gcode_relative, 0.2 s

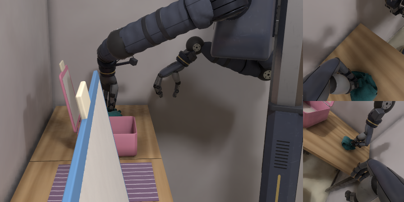R 349 -179 84, 0 -1 -100, 94 35 -1, 38, tips 15 20 124, 21 73 125, 4 73 125, -12 74 121, -28 76 109. L 536 -53 38, -14 39 -91, -29 86 41, 0, tips 14 -41 125, 17 -53 126, 4 -52 126, -13 -47 122, -28 -49 109. Base. Camera -138 1306 510, 34 -90 -28, -94 -35 1

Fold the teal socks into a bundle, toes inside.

T1 G91 G1 X0.0 Y0.0 Z0.0 A0.0 B0.0 C0.0 S38.1
T2 G91 G1 X0.1 Y0.1 Z-3.2
